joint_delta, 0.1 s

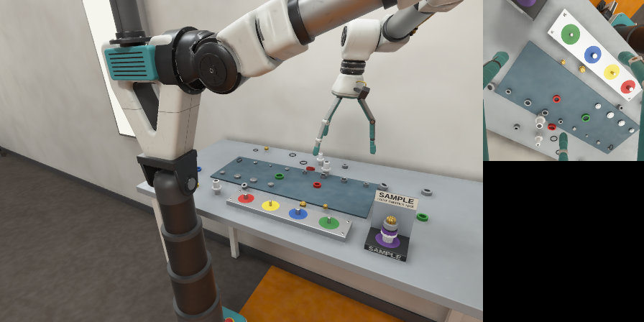R joints 11 112 -24 122 -71 68 106, 316 -372 243, -2 10 -99, -8 99 10, 175, tips 0 -96 200, 83 48 200, -83 48 200. Torso joints 504. Base. Camera -466 -507 561, 78 47 -42, 48 -87 -8

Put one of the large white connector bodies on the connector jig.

R567425437519472527455500 T501
